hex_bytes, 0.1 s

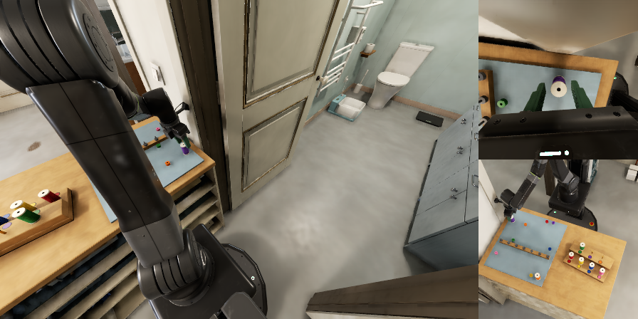R -253 505 554, 9 99 14, 84 0 -54, 46. Base. Head -45 48. Camera 576, 0 74 67, 100 0 0

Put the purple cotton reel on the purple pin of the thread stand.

7EE7FE8607F98117FE943800800800800800
